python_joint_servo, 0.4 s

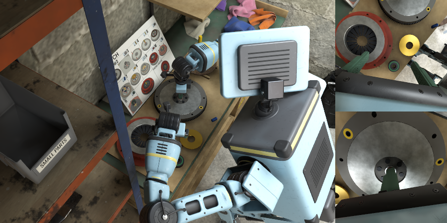R joints 129 23 -90 92 -85 92 -141, 536 -77 54, 0 0 -100, 50 -87 0, 0. L joints 151 59 -93 126 112 -79 5, 422 190 172, 15 -30 -94, -89 -45 0, 110. Torso joints 308. Base. Camera 89 724 1237, 31 -48 -82, -84 -55 0
right.servo_j([2.244, 0.397, -1.571, 1.597, -1.489, 1.601, -2.466])
right.gripper.move(0.000)
left.servo_j([2.636, 1.038, -1.617, 2.205, 1.957, -1.376, 0.094])
left.gripper.move(0.110)
torso.move(0.308)
base.move(0.000, 0.000, 0.000)

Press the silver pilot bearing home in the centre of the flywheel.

right.servo_j([2.220, 0.396, -1.584, 1.595, -1.509, 1.582, -2.468])
left.servo_j([2.634, 1.036, -1.618, 2.199, 1.957, -1.376, 0.091])
